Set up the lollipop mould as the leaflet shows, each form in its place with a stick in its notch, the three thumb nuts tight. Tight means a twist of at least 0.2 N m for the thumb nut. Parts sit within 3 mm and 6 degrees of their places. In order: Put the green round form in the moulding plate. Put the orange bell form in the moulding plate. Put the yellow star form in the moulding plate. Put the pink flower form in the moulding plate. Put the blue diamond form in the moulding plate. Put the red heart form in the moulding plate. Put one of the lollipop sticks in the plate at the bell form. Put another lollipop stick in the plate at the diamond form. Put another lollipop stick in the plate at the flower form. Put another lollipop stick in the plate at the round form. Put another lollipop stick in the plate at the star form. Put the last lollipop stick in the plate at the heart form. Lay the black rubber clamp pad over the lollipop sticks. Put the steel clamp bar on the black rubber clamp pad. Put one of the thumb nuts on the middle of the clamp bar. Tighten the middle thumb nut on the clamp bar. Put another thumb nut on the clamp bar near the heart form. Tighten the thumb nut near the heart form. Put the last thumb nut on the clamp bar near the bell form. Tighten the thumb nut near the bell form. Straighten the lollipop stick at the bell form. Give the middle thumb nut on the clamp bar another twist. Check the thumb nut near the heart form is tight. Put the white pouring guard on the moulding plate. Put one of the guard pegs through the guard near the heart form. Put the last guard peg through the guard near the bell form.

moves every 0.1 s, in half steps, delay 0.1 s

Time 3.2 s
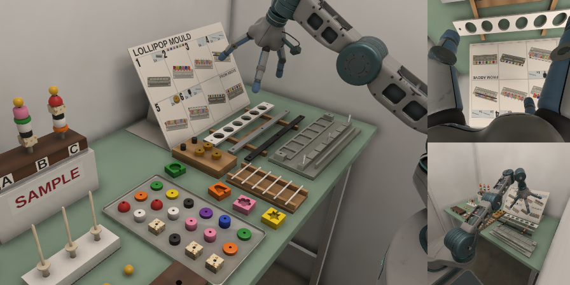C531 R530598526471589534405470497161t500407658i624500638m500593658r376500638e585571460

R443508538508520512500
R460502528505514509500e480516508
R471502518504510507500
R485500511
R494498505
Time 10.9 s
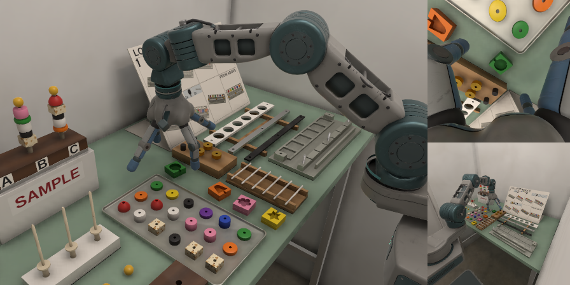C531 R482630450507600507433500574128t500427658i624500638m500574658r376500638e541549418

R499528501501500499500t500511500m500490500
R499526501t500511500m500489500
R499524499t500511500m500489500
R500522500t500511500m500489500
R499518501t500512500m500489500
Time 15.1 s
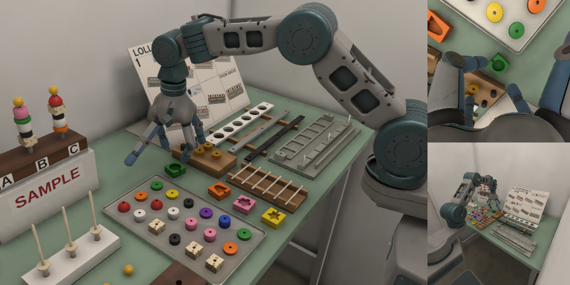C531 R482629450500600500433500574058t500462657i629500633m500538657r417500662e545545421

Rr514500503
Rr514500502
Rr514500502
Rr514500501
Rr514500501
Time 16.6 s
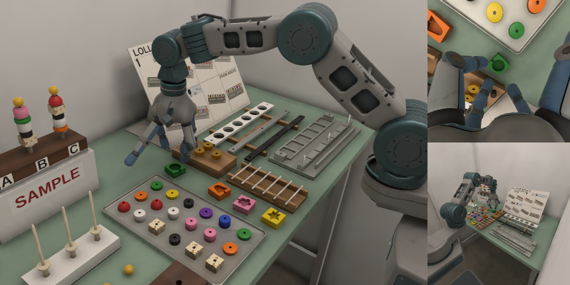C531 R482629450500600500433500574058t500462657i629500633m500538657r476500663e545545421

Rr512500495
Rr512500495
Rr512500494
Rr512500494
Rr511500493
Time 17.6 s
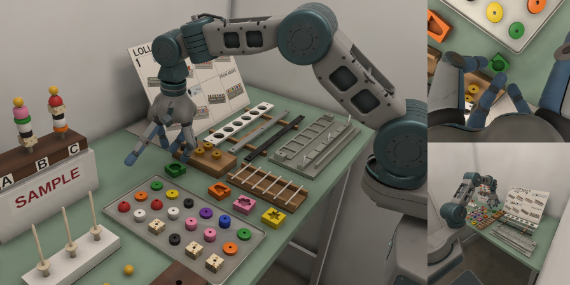C531 R482629450500600500433500574058t500462657i629500633m500538657r510500645e545545421

Rr508500492
hold
Rr507500492
Rr504500494
Rr503500495
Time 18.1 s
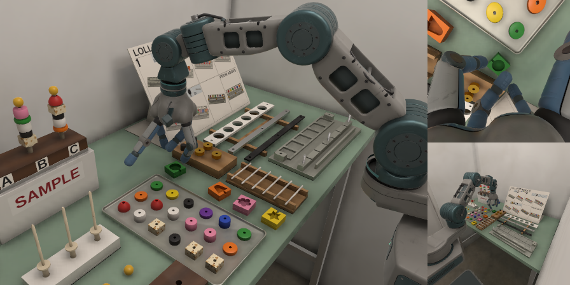C531 R482629450500600500433500574059t500461657i629500633m500539657r517500637e545545421

Rr502500495
Rr502500495
Rr502500495
Rr502500495
Rr502500495
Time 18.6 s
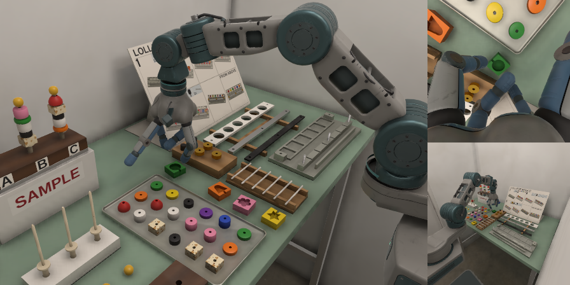C531 R482629450500600500433500574059t500461657i629500633m500539657r521500629e545545421

Rr502500495
Rr501500496
R500504500499500501500r501500496
R500512500r501500496
R501520501r501500496
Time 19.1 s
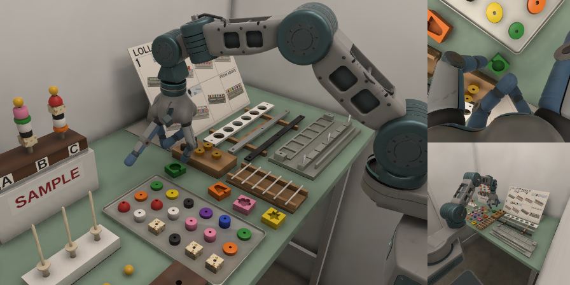C531 R481629450500600500433500574059t500461657i629500633m500539657r523500622e545545422

R500524500r501500496
R500526500r501500496
R500526500r500500496
R500524500r500500496
R501522499r500500496
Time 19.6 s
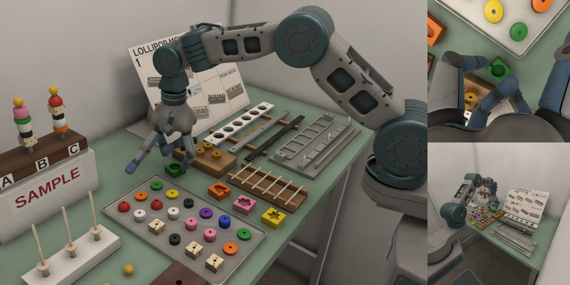C531 R481635450500600500433500574059t500461657i629500633m500539657r524500617e544547422

R501520499r500500496
R501516499r500500496
R500514500r500500496
R500512500r500500495
R500510500r500500495
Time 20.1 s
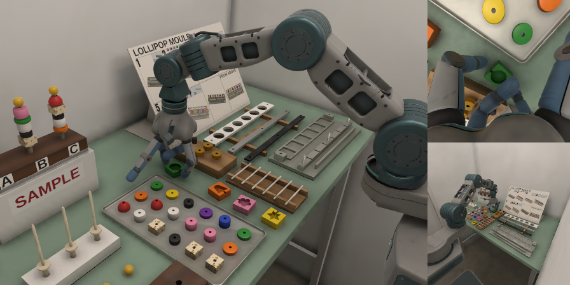C531 R482641450500600500433500574059t500461657i629500633m500539657r524500610e543549423

R500506500r500500495
Rr500500495
Rr500500496
Rr500500496
Rr499500496
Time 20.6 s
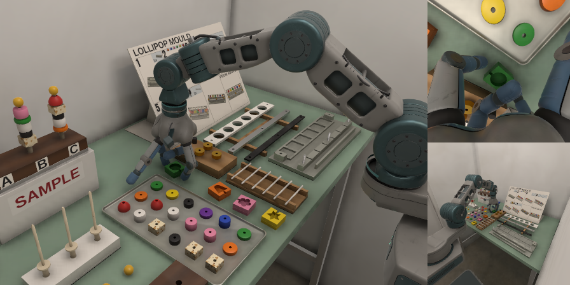C531 R482642450500600500433500574059t500461657i629500633m500539657r524500603e543549423

Rt500511501m500494501r499500496
Rt500507503m500495502
Rt500507502m500495501
Rt500507502m500495501
Rt500507502m500495501
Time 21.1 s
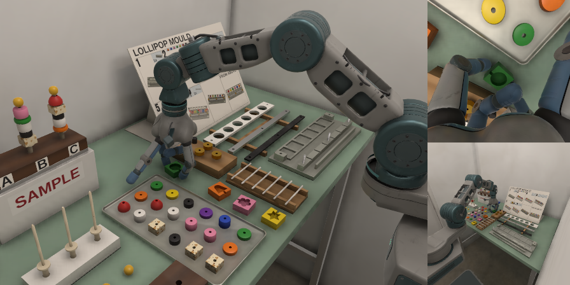C531 R482641450500600500433500574045t500470660i629500633m500533659r523500599e543549423

Rt500507502m500495501
Rt500507501m500495501
Rt500507501m500495501
R500508503t500510499
Rt500515496m500495501
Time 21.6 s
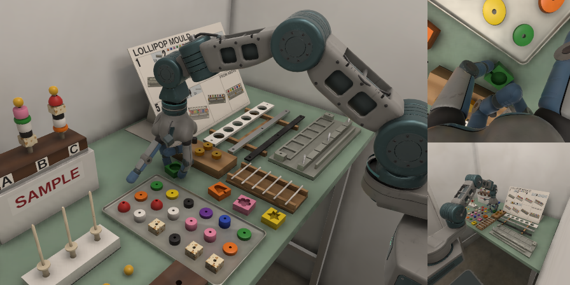C531 R482641450500600499433501574037t500475663i629500633m500531661r523500598e543549423

Rt500522491
Rt500521490m500495500
Rt500521490m500494500
Rt500521489
R499506501t500520489
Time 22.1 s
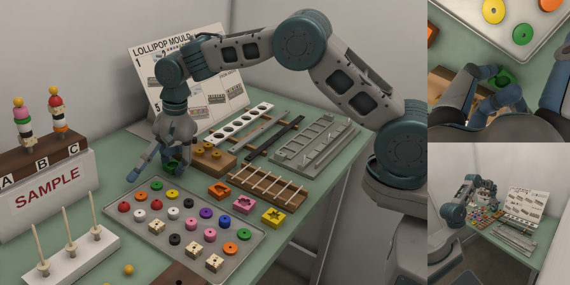C531 R482640450499600500433499574034t500487659i629500633m500540665r523500598e543548423

R500502500t500520488
R500496500t500518488m500486498
R500490500
R501482501
R501476501
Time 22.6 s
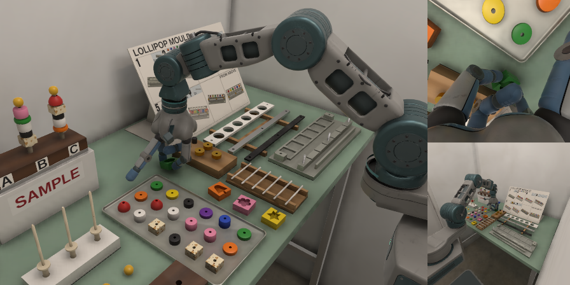C531 R482638450500600500433500574034t500497653i629500633m500550666r523500598e544548422

R500474500
R500478500
R500482500
R500486500
hold
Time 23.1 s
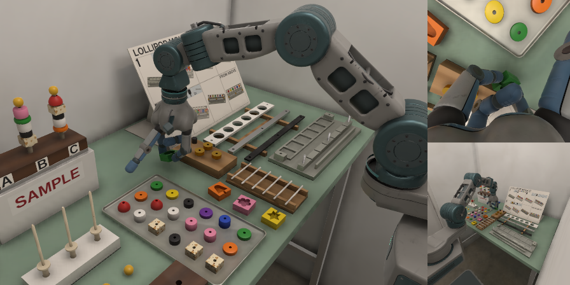C531 R482633450500600500433500574034t500498653i629500633m500550666r523500598e545546422

hold
hold
R501504499
R503508497
R506512495
R507514493
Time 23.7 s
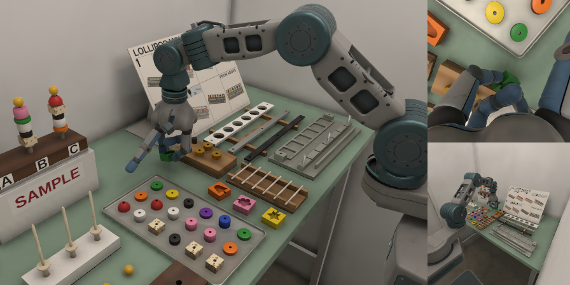C531 R482634450500600500433500574034t500498653i629500633m500550666r523500598e545546422

R506514492
R505514493
R506512495
R504512496
R504510496
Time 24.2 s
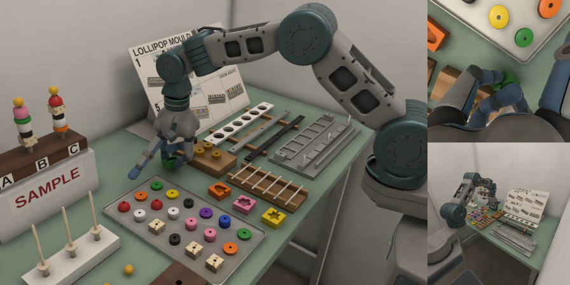C531 R484637448500600500433500574034t500498653i629500633m500550666r523500598e545545421

R504510496
R503506497
R503504497
hold
hold
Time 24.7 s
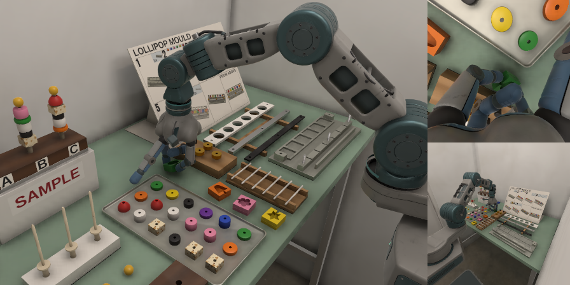C531 R485640447500600500433500574034t500498653i629500633m500550666r523500598e545545421

R500500500
hold
Rt500490505m500499500
Rt500493499m500501500
Rt500493499m500500499
Rt500493499m500501500
Rt500491500
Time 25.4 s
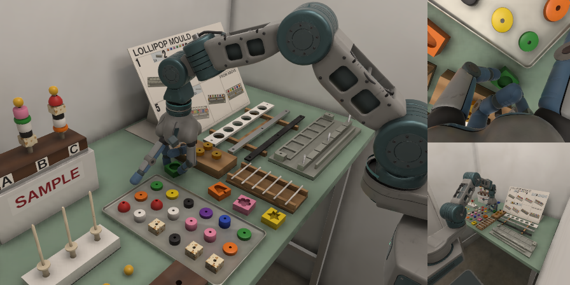C531 R485640447500600500433500574041t500490653i629500633m500550666r523500598e545545421

Rt500489502
Rt500488502m500499500
Rt500486503m500499500
Rt500486502
Rt500487502
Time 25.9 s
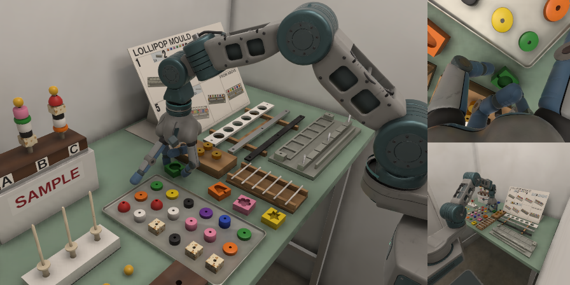C531 R485640447500600500433500574060t500472656i629500633m500551666r523500598e545545421

hold
hold
hold
Rm500505499
hold
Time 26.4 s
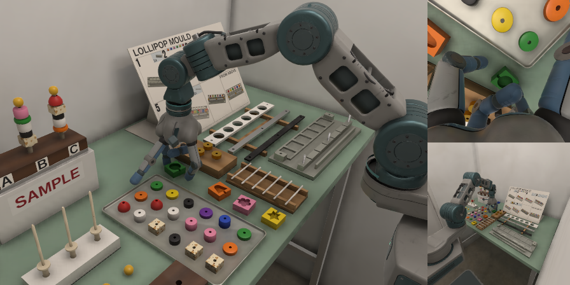C531 R485640447500600500433500574071t500461658i629500633m500551666r523500598e545545421

Rm500505499
Rm500505498
Rm500505498
Rm500505498
Rm500505498
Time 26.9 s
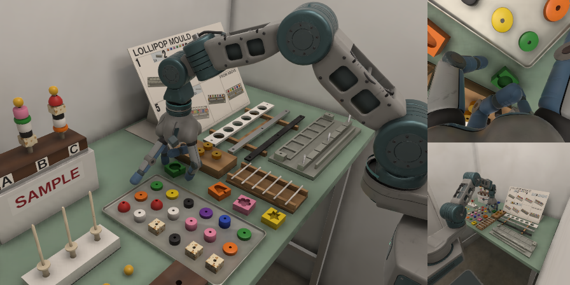C531 R485640447500600500433500574078t500461658i629500633m500558664r523500598e545545421

Rm500505498
Rm500503498
Rm500500499
Rm500497499
Rm500496499
hold
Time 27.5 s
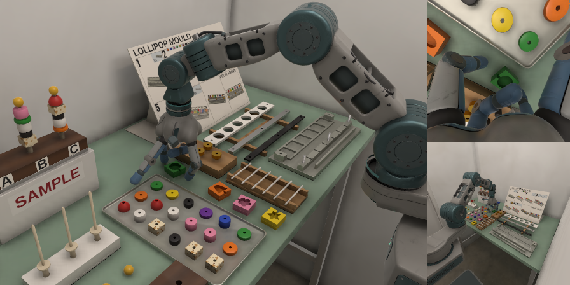C531 R485640447500600500433500574080t500461658i629500633m500560661r523500598e545545421

R497502503m500496499
R495504507m500496499
R492506510m500496499
R491504511m500496499
R492504510500502500500m500496499
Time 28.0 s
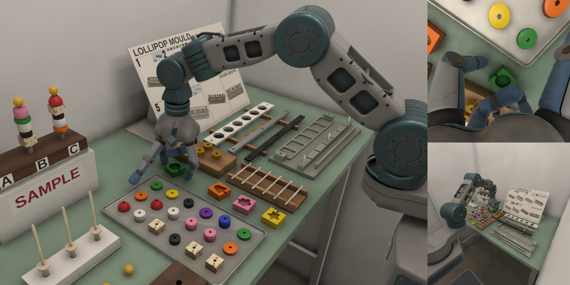C531 R483641449500600500433500574075t500461658i629500633m500555660r523500598e544546422

R492506510m500496499
R494504508m500497499
R496502504m500497498
R499502501
hold
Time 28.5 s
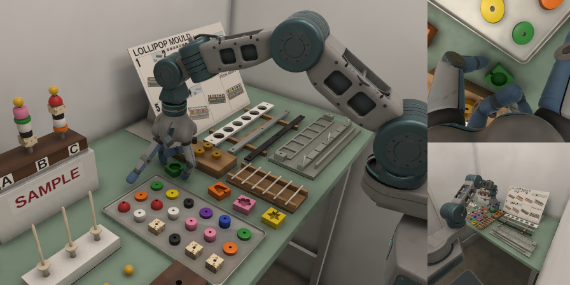C531 R482642450500600500433500575070t500461658i629500633m500550658r523500598e543549423

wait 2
Rt500510500m500492500
Rm500495502
Rm500495502
Rm500494501
Rm500492500
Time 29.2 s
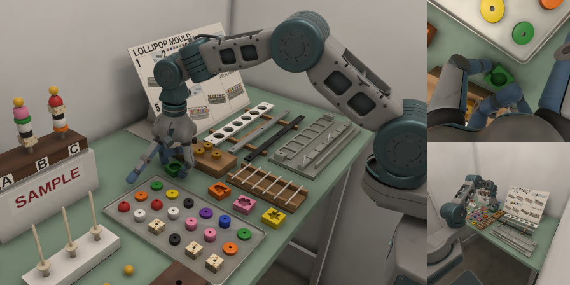C531 R482642450500600500433500575054t500471658i629500633m500544659r523500598e543549423

Rm500491500
Rm500491499
Rm500491499
Rm500491498
Rm500494499
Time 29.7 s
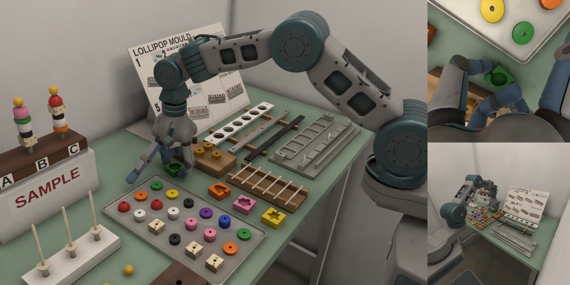C531 R482642450500600500433500575043t500471658i629500633m500533658r523500598e543549423

Rm500497500
Rm500499500
Rt500506500m500494500
Rt500511499
Rm500494500
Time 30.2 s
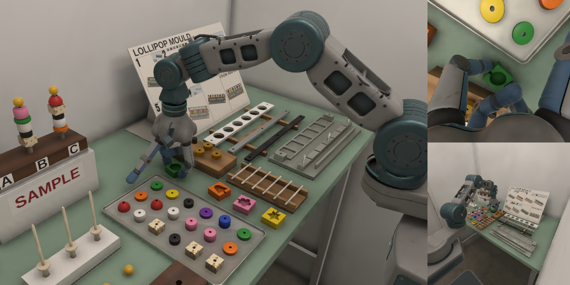C531 R482642450500600500433500575038t500472658i629500633m500528658r523500598e543549423

Rt500513497m500492498
Rt500513496m500489497
Rt500512495m500488496
hold
hold
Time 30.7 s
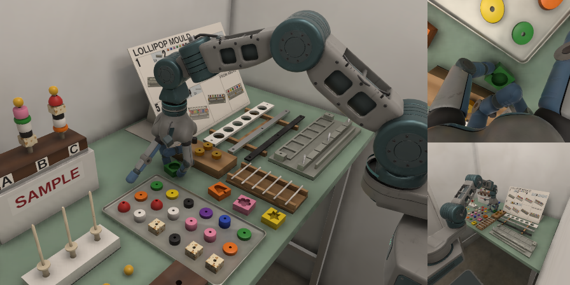C531 R482641450500600500433500575035t500478659i629500633m500531660r523500598e543549423

hold
hold
R499498501
R500494500
R500488500
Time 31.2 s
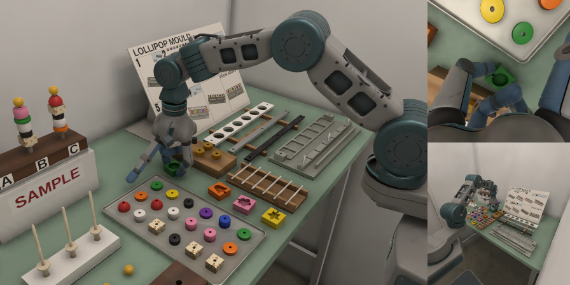C531 R481641450500600500433500575035t500479658i629500633m500532661r523500598e543549423

R500482500
R500480500
R501480501
R501482501
R500486500
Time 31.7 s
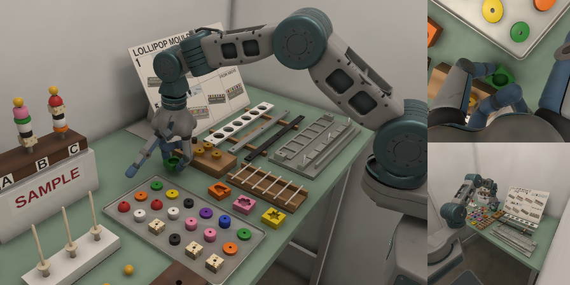C531 R482636450500600500433500575035t500479658i629500633m500532661r523500598e544547423

hold
hold
hold
R504490502
R511476503
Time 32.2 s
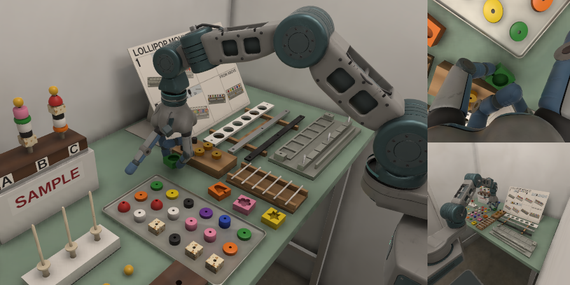C531 R482635450500600500433500575035t500479658i629500633m500532661r523500598e544546422

R520460507500498500500
R528452510500496500500
R549458521501496501500
R569470529501496501500
R585484537500496500500
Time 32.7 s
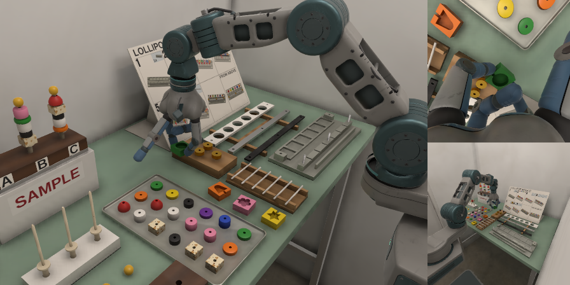C531 R490625454499600501431499573035t500479658i629500633m500532661r523500598e554536423

R592494538500496500500
R593498540500496500500
R594498541500496500500e564470517
R594498544501494499500
R594500544501494499500
